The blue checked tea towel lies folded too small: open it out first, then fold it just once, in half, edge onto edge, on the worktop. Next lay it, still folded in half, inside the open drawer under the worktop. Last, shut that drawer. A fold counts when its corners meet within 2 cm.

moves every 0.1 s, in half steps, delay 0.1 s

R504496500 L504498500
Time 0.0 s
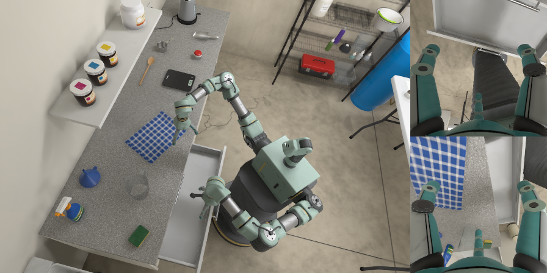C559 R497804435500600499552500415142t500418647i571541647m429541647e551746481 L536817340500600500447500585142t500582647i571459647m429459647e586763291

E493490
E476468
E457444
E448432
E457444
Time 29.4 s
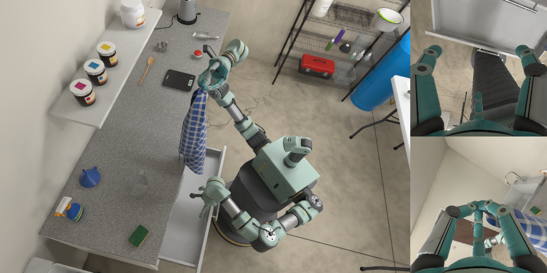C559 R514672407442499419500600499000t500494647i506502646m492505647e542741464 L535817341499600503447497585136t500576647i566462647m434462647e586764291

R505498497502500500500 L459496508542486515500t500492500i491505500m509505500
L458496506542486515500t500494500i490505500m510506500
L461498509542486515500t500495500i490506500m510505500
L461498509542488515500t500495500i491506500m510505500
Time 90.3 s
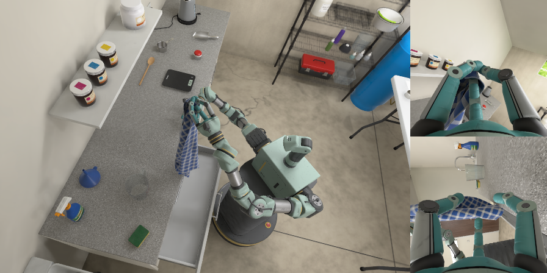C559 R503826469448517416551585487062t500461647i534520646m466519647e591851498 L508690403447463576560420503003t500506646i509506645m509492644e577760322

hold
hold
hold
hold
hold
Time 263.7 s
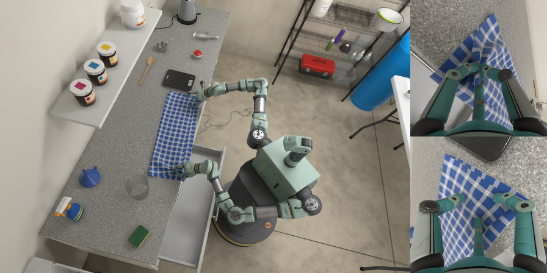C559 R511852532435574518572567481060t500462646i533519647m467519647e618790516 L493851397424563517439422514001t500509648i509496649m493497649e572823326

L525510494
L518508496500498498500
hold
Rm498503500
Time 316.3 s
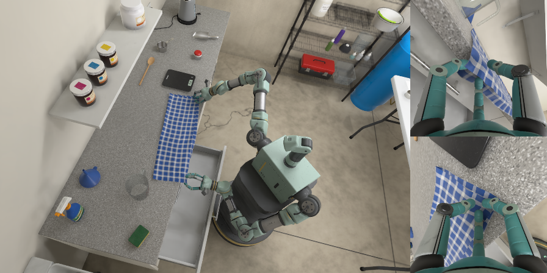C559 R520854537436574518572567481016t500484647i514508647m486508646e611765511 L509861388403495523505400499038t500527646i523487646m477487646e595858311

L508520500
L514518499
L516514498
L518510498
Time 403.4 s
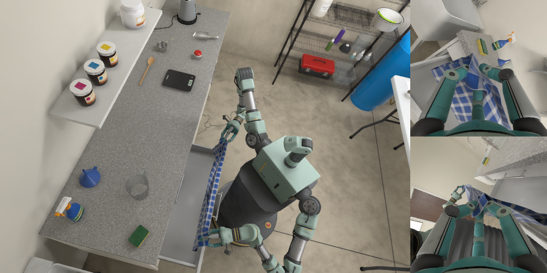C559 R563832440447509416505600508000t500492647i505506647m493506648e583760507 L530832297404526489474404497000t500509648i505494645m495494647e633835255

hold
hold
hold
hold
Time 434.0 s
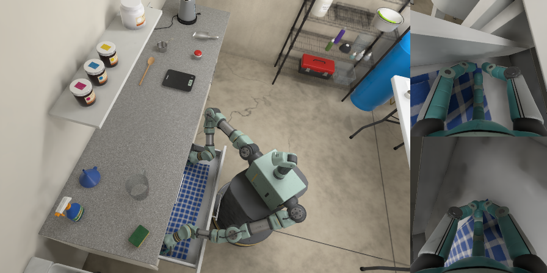C559 R501929449421561508561579494000t500495649i505503648m495503649e549848499 L466927297421549463449414493014t500515646i513493647m488492646e579874312

R516500508 L519502504
R521500511 L522500507501496496500m500493501
R524500513 L525500509501496496500
R524500515 L525500511501496496500m499493502
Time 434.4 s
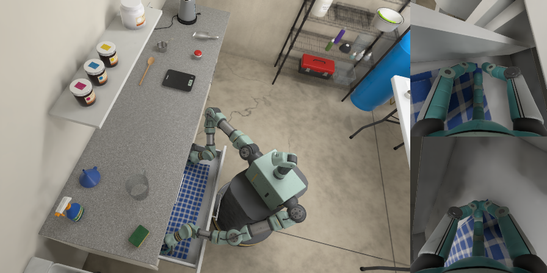C559 R503929450422562507561579494000t500495649i505503648m495503649e550847500 L468927298422551462448415492013t500515646i513493647m489492646e580875309

R524500515 L527502510499496496500
R524500515 L525502511499496496500
R523500511 L523502509501496496500
R519500510 L520502506m499495501
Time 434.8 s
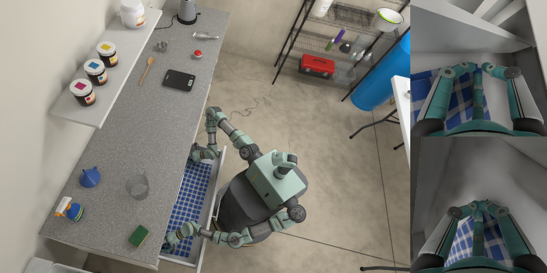C559 R506929452421561508561579494000t500495649i505503648m495503649e551846501 L472927300424552461447416491014t500515646i513493647m488491646e582877306

hold
R507498504 L510500500
R505492503500498500500 L506492499504498501500m499495501
R507484503500496500500 L505484497511498502500
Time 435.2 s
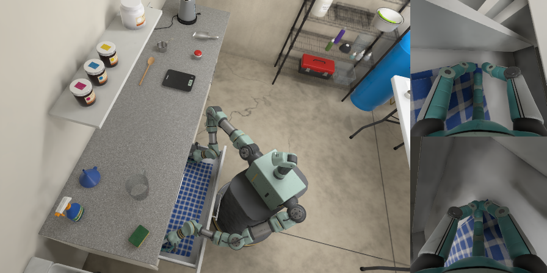C559 R508929453422562507561579494000t500495649i505503648m495503649e551845501 L473927300425553461446417490014t500515646i513493647m488492646e583878304

R510474500500490502500 L509476496517498502500m498496501
R515466494501482504500 L516468496519500502500
R524464488499474506500 L526468496517500502500m499502500
R530466487499470506500 L536470496515500501500m500504499
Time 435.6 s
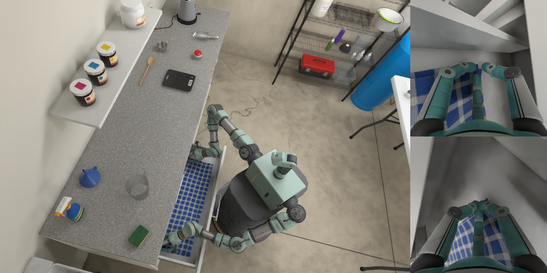C559 R509925453421561503561579498000t500495648i505503648m495503649e553842502 L475924300425556465447417482016t500515646i513493647m486488647e585877300

R526476488499476504500 L530480497m501504499
L518488500
L506494501
hold
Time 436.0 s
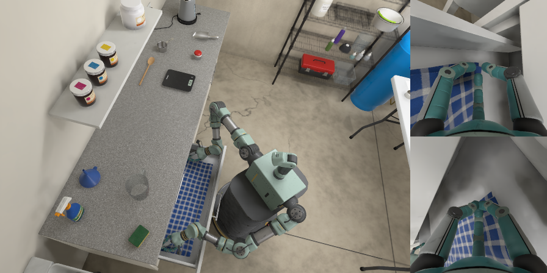C559 R512921451420559492559581506000t500495648i505503648m495503649e556836504 L479921300425558468447418478014t500515646i513493647m487492647e589878293

Rt500501498i499499499m501499498 Lm500501500
R502496500t500500498i500499499m501500498
Rm501500498
Rt500504497i496497497m504498497
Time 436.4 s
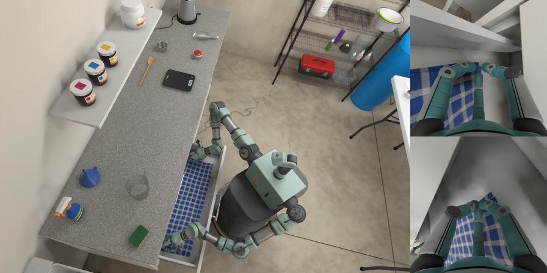C559 R512921451420559492559581506000t500492648i507504648m493504648e556836504 L479921300425558468447418478014t500515646i513493647m487492646e589878293

Rt500506497i494496496m507497496
L500498500499502502500
L487506499493504506500
L475514498487504507500
L465518498483506508500
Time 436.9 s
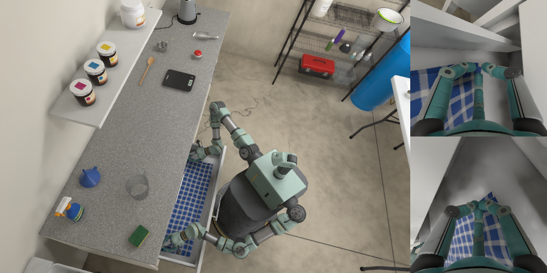C559 R512921451420559492559581506000t500493647i507504647m494504648e556836504 L478921299424556468448417480014t500515646i513493647m487493646e589878294

L467514500485506508500
L479506499
R502496500t500505497 L491500498
hold
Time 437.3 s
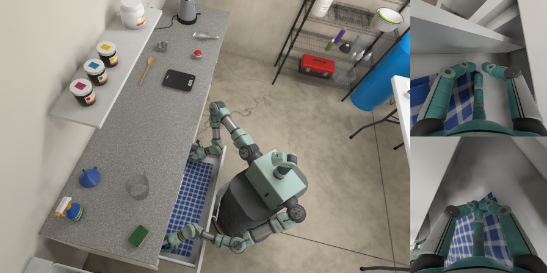C559 R512921451420559492559581506000t500493647i507504647m494504648e556836504 L472924299421551466450414488014t500515646i513493647m487493646e585878300

hold
hold
L493500497498500500500
L487504497496500499500
L482508494
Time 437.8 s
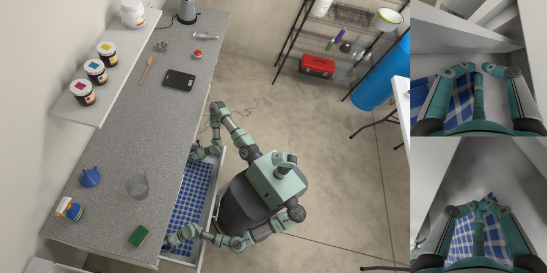C559 R512921451420559492559581506000t500493647i507504647m494504648e556836504 L472924299421551466450414488014t500515646i513493647m487493646e585878301

Rt500504498 L486510495
Rm506497497 L492512494
L497512497
Ri495497497 L501508498
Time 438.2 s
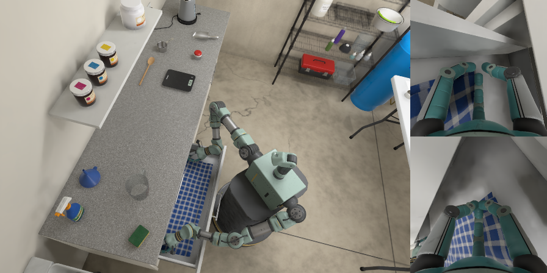C559 R512921451420559492559581506000t500493647i507503647m494504648e556836504 L469926298421550465450414489014t500515646i513493647m487493646e582876306

hold
hold
hold
L504492501m500497501
L508484500m500496501
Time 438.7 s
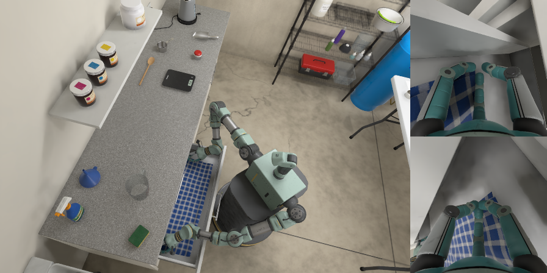C559 R512921451420559492559581506000t500493647i507504647m494504648e556836504 L468927298421550465450414489013t500515646i513493647m487495646e582876307

L513478503
L521474503m500497501
L534472506508498498500m499500500
L546470505515494494500
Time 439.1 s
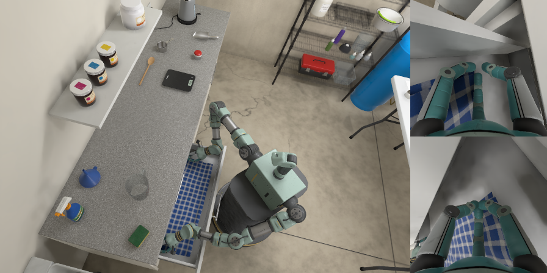C559 R512921451420559492559581506000t500493647i507504647m494504648e556836504 L470925298421550465450414489014t500515646i513493647m487491647e583877304

Rm505497496 L554466504520494491500m500501499
L556468501518494490500m500501500
Rm505497497 L541474501512496491500
hold
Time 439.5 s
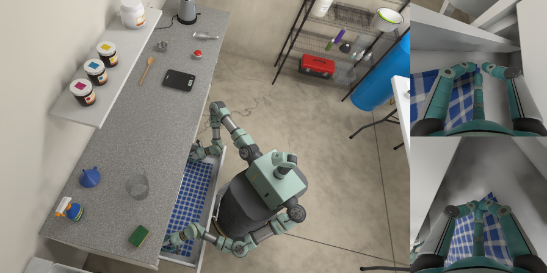C559 R512921451420559492559581506000t500493647i507504647m494504647e556836504 L478921299424557468447418480014t500515646i513493647m487492646e588878294

hold
Rt500504497
hold
hold
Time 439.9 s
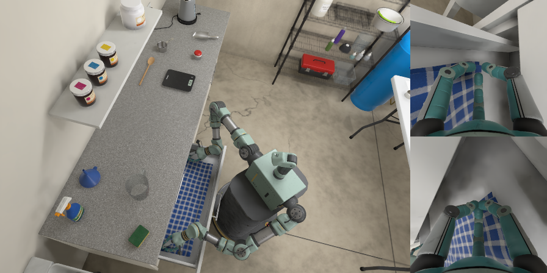C559 R512921451420559492559581506000t500492647i506503647m493504647e556836504 L480919299426559468445420477014t500515646i513493647m487492647e589878292

R486508501500512498500t500504498 L481508498495502505500
R470518503501522496500 L461520499490504509500
R459528501501530496500 L444530499482506510500
R464528502501528494500 L446530496480506511500
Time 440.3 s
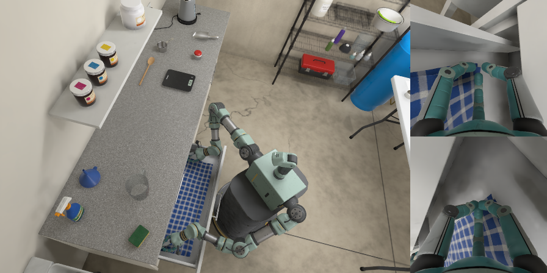C559 R508924452420560500560580500000t500492647i506503647m494504647e554840503 L475922299424555467447417482014t500515646i513493647m487492647e586877297

R477524499499520496500 L460524495483506508500
R490520500500512498500 L474520496
R498514499500506500500 L489514496
R500508500 L497512497
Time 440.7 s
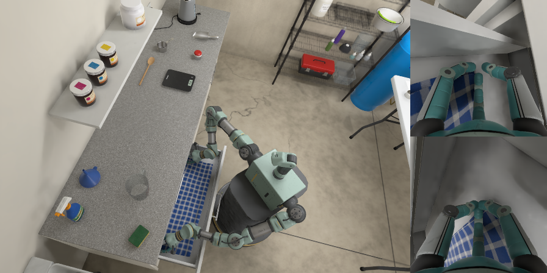C559 R505928452422562507562579494000t500492647i506503647m494504647e551845501 L469926299421550465450414489014t500515646i513493647m487492647e583877305

Rt500513495i489494493m515492493
Rt500524488i476487482m527485481
Rt500532479i466481469m536480467 L503500497
Rt500532478i466480468m537479465 L501500494m500498500
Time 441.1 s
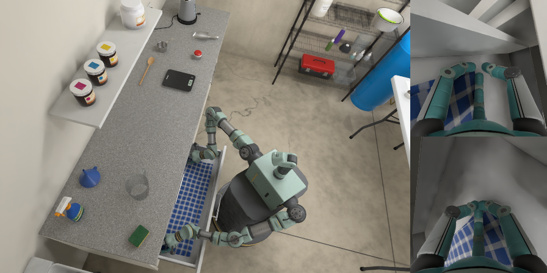C559 R505929452422562508561579494000t500494647i506503646m495503648e551846500 L469927298421550465450414489014t500515646i513493647m487494647e582877307

Rt500532478i466480468 L500498492
Ri466480468 L500498490m500497500
Rt500532477 L502498491m500496500
Rm537478464 L502498491
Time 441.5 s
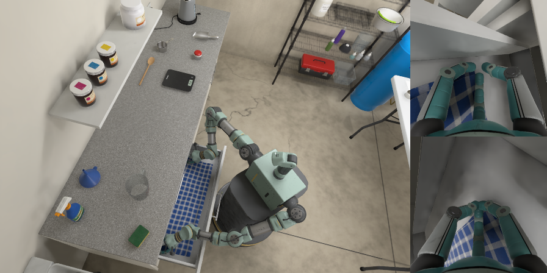C559 R505929452422562507561579494000t500495648i505503647m495503648e551846500 L468927297421550465450414489014t500515646i513493647m487494646e582876307

Rt500533477i465480467
L503500493m501496501
hold
Ri465479467m538478464 L503498497m502496501
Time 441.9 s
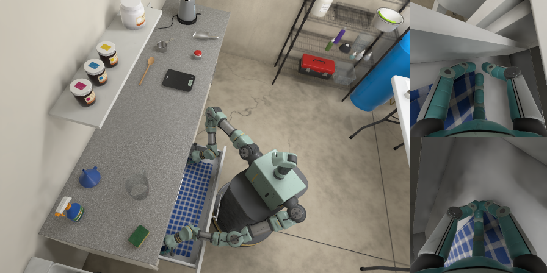C559 R505929452422562507561579494000t500495648i505504647m495503648e551846500 L468927297421550466450414489014t500515646i513493647m486494646e581876307

R502494500 L506492499
R504486499 L508484498
R510476500500494502500m538478463 L515480501m502496500
R520468499501488504500i465479466 L524474505
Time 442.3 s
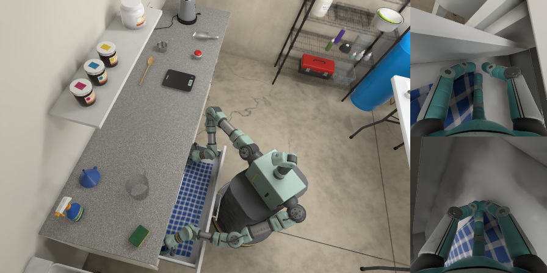C559 R505928452422562508562579494000t500496648i505504647m495504649e551846501 L468926297421551465450414489014t500515646i513493647m487491647e582876306

R531464499501480506500 L537472510508498498500m500501499
R538466497501474506500 L550468513515494494500m499503499
R538472497499470504500 L557468513520494491500m499503500
R536476496499472502500t500500498i499499499m501498498 L554468512518494490500
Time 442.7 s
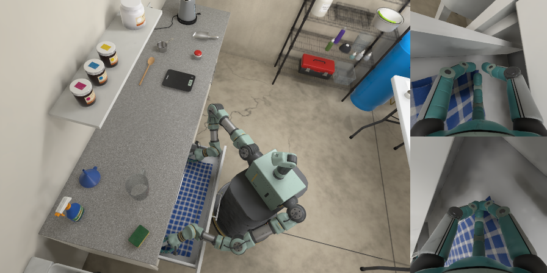C559 R510923451420560499560580501000t500496648i505504647m495504649e554840503 L474922298423553466449416484014t500515646i513493647m488491646e586878298

R524482496500480502500t500499498m500499498 L539476507512496491500
Ri499499499
R506496499500496500500t500510494i488493492m512493491 L508494500
Rt500507497i493496496m508496495
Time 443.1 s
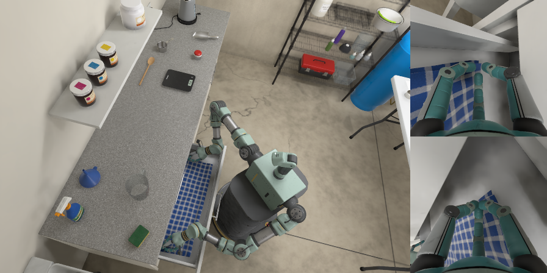C559 R513920451420559490558581508000t500492647i507504648m493504648e556835505 L480919299426559468445419477014t500515646i513493647m487492647e589878292

Rt500505498i494497497m506497497
Rm506497497
R508488498500494502500e510492508 L509490502500502502500t500495500i496502500m504503500
R521472495499482504500e523472511 L521476503499506504500
R535456494498470509500e537452516 L536460506499510504500t500495500i496502500m505503500
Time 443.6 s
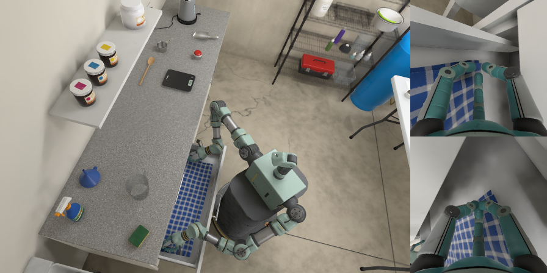C559 R513920451420559489559581508000t500493647i506504647m493504648e557834505 L481919299426559469445420477012t500514646i512493647m488493647e590878292

R548446493496462511500e541434515 L547448507499514504500t500495500i495503500m505503500
R553442492495458512500 L553444508499516506500t500495500m505503500
R553438492495456512500 L558442509497516507500t500495500i495503500m505502500
R553436492495456512500 L566442511498518511500t500497498i495503497m505503497
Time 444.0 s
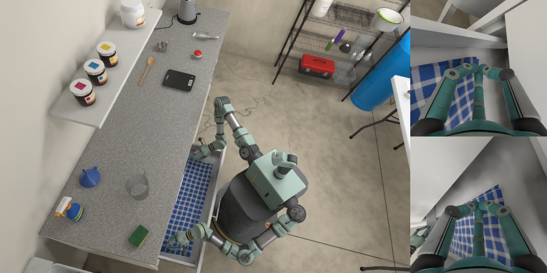C559 R520913449420554473552584517000t500493647i506504647m494504648e563825508 L487912301422557473446418482001t500508647i507496647m493496648e595878284

R556432493493458514500 L579442512497522513500t500495498i493504497m507504496
R560428492490460517500 L593440513498524517500i493504496m507505495
R560426494488464517500m506497497 L604440515496526519500m507504497
R558426494488466517500 L612444515497528521500
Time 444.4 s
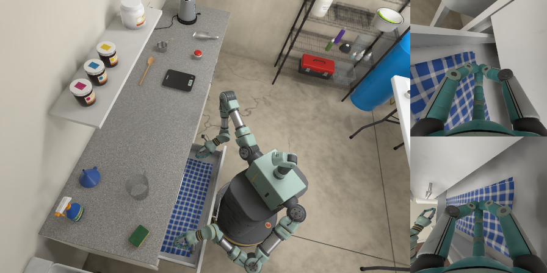C559 R529902447426547453540588525000t500493647i506504647m494504648e570811508 L499902303416551482450414489000t500507647i506496648m494496648e605878273

R555428497487470515500 L617450516497528523500m507504496
R552430502487474515500t500504497i495497497 L620460513499528523500
R547432509489480513500 L624472514499526521500m507504496
R541432517490484511500 L626484511501524520500t500495497
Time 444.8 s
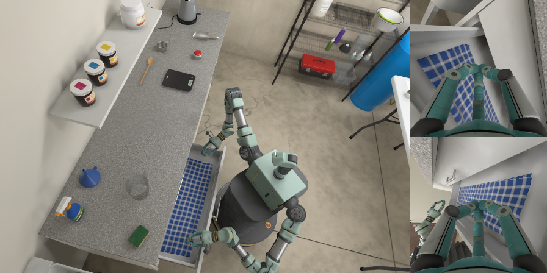C559 R538890447431537437527593525000t500493647i506504647m493504648e577801506 L517894306408540495460408498000t500507647i506496647m494496648e622878261

R538434522492488508500 L628494511500522518500
R535436525493490506500m505497496 L626504509502520516500
R533440527495492505500 L621518506501518514500t500495498
R529446528m505497497 L605536502501514512500
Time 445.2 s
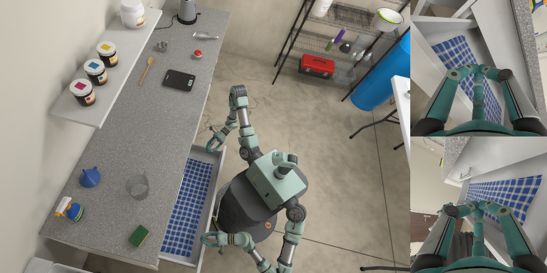C559 R545879450435530430521595522000t500493647i506504647m494504647e583792503 L538892308405530507470405502000t500507647i506496647m494496648e644880254

R523454527497496503500 L583556497500510508500i494504497
R518464523t500504498i495498497 L558568494
R512474518 L537572493t500496497m507503496
R508482515 L521568495
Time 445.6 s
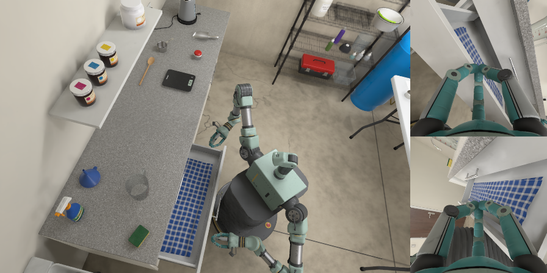C559 R549871454436528428519596521000t500493646i506504647m493504647e588784499 L553900308404525513475403504000t500507647i507496648m494496648e663882254

R505488511 L512560499
R503490505 L506546501
hold
Lm506503496
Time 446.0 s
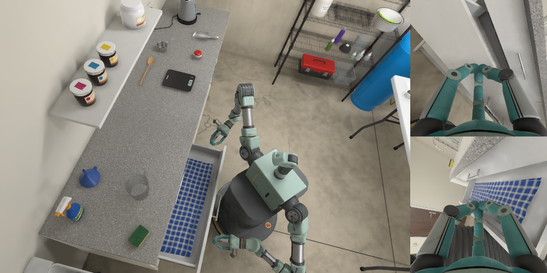C559 R550868456437528428519596520000t500493646i506504647m493504647e589782498 L556911308404525514476403504000t500508647i507497648m494496648e668887258

R502498500
hold
Li495503496m506503497
hold
Rm505497497
R507494503t500497501i501501501m499500500 L494498501t500496498
R515488503t500470507i527516508m473515507 L482500504
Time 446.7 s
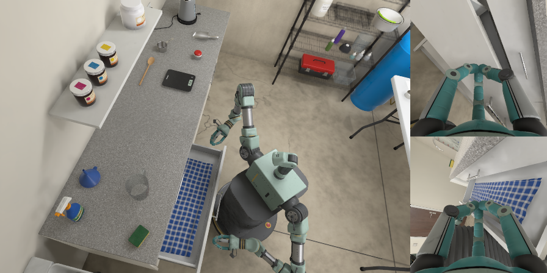C559 R550868456436528428519596520000t500493646i506504647m493504647e589782498 L556912308404525514476403504000t500507647i507496647m494496647e668887258

R524480505t500437504i551530506m450529506 L471502507
R530478505t500432498i560534498m440535498 L465502508
R530476507t500455493i543524492m457525492e508480484 L461502509
R530476507t500481494e500480484 L457502510
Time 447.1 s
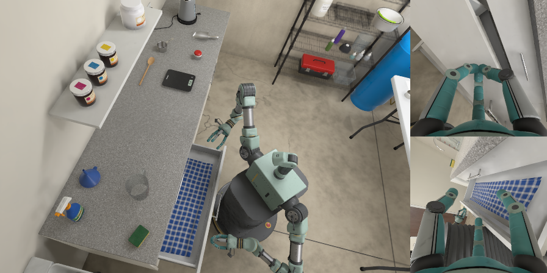C559 R553866457436528428519596521105t500435653i551530655m449529655e591780497 L552912308404525514476403504000t500507647i507496647m494496647e664889259

R530476507i507504496m493504496e492482481 L447502512
R530478505e490484484 L430500517
R524482505t500500499e493488487 L414498520t500493496i489507493m511507493
R513488503e496492493 L401498523t500482490i476514483m524514482
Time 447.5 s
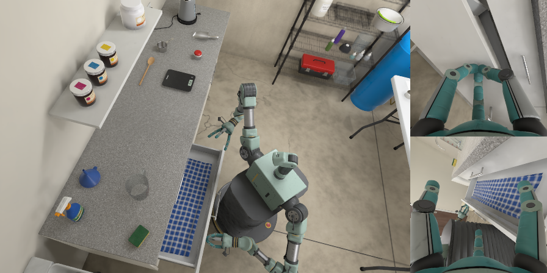C559 R558862458436528428518596521142t500417647i571541647m429541647e591776494 L545913310404525514476403504000t500506646i507496647m494496647e656891260

Rt500501500m501500500 L399498524t500473481i467519469m533520468
L401500523i467519468m534520467
R502498500500500502500i500499500 L403498523
L403498523t500474482i467520469m534520468
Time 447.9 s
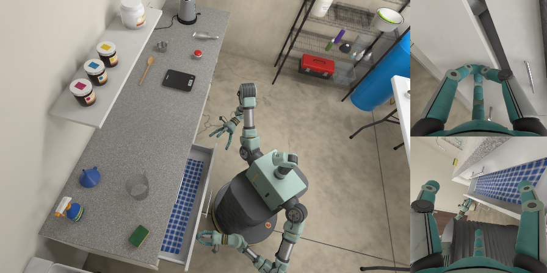C559 R559861458436528428519596521142t500418647i571542647m429541647e590775493 L526913315404525514476403504000t500505645i505497646m495496646e637893265

L403498523
L403498523
L403498523
L405498522
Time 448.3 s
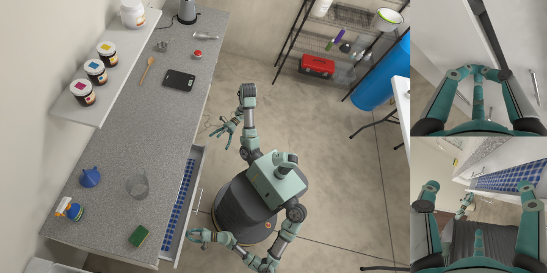C559 R559861458436527428518596521142t500418647i571541647m430541647e591775493 L512913318404525514476403504000t500505645i506497646m495496646e626893270

L404498521
L404498521
L412498519
L428498517
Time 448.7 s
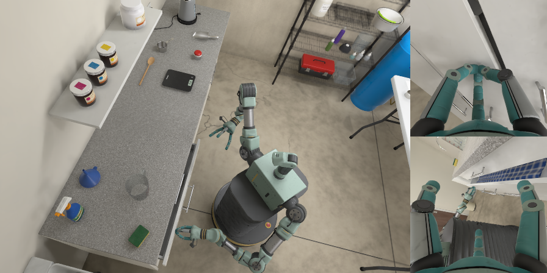C559 R559861458436527428518596521142t500418647i571541647m430541647e591776493 L496913322404525514476403504000t500505645i506497646m496496647e612891277

L447498512
L463496509
L473496506
L475496506
